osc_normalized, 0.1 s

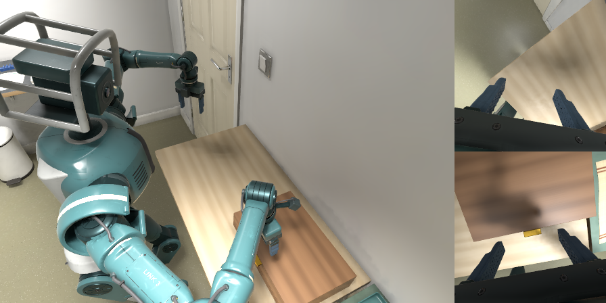R 430 -244 197, 15 3 -99, 16 -99 0, 90. L 347 394 213, 0 0 -100, 76 -65 0, 80. Base. Camera 212 -627 944, 20 69 -70, 96 -27 0

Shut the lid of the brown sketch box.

[0.015, 0.005, 0.045, -0.006, 0.034, 0.001, -0.63, 0.000, 0.000, 0.000, 0.000, 0.000, 0.000, -0.46, 0.000, 0.000, 0.000]
